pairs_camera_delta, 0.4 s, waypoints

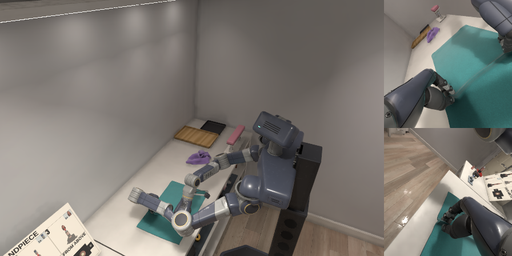R -39 517 1406, -3 86 51, -44 45 -78, 2, tips 15 34 125, 25 51 126, 7 53 126, -10 40 60, -21 40 55. L -219 469 1481, -3 86 51, -45 45 -78, 1, tips 14 -34 126, 25 -49 125, 6 -51 125, -10 -40 59, -21 -40 53. Base. Camera 1179, 2 -86 -51

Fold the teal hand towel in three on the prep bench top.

R: position x=+3 y=-27 z=-8 rotation rx=+0.0 ry=+0.0 rz=-0.1 grip=-2 thumb thumb_x=+1 thumb_y=+15 thumb_z=-5 index index_x=-3 index_y=-6 index_z=-2 middle middle_x=-1 middle_y=-6 middle_z=-3 ring ring_x=+0 ring_y=+1 ring_z=-4 little little_x=+0 little_y=+1 little_z=-3 | L: position x=+4 y=-27 z=-5 rotation rx=+0.1 ry=+0.1 rz=-0.1 grip=-1 thumb thumb_x=+2 thumb_y=-17 thumb_z=-5 index index_x=-2 index_y=+7 index_z=-2 middle middle_x=+0 middle_y=+5 middle_z=-3 ring ring_x=+0 ring_y=-1 ring_z=-2 little little_x=+0 little_y=-2 little_z=-2 | base forward=+0 left=+0 turn_left=+0.0
